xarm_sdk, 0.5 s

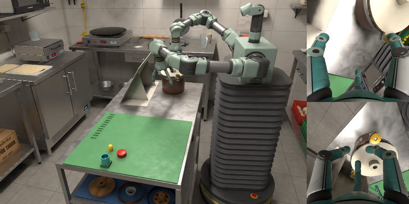R 486 -279 186, 0 0 -100, -16 99 0, 44, tips 0 -30 146, 26 15 147, -26 15 147. L 543 -14 165, -19 -27 -94, -48 -81 33, 142, tips 0 82 147, 71 -41 147, -71 -41 147. Base. Camera 453 1496 779, 10 -88 -46, -99 -10 -3
right.set_servo_cartesian([486.0, -278.8, 186.3, 179.8, 0.0, -170.8])
right.set_gripper_position(263)
right.move_thumb(0.0, -29.9, 146.5)
right.move_index(26.1, 15.3, 146.5)
right.move_middle(-25.6, 15.1, 146.9)
left.set_servo_cartesian([543.4, -13.8, 164.8, 160.7, 1.5, -31.0])
left.set_gripper_position(850)
left.move_thumb(0.0, 82.0, 146.5)
left.move_index(70.5, -40.6, 146.5)
left.move_middle(-71.0, -41.1, 146.5)
base.move(0.0, 0.0, 0.0)

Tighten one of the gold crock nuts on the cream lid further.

right.set_servo_cartesian([485.9, -279.0, 186.1, 179.8, 0.0, -170.8])
right.move_thumb(0.0, -29.3, 146.4)
right.move_index(26.2, 15.8, 146.8)
right.move_middle(-25.3, 15.6, 146.1)
left.set_servo_cartesian([543.7, -6.7, 155.4, 159.8, -0.3, -36.8])
left.move_thumb(0.0, 82.6, 146.6)
left.move_index(70.1, -40.5, 146.8)
left.move_middle(-70.1, -40.6, 146.7)
base.move(0.1, 0.0, 0.0)
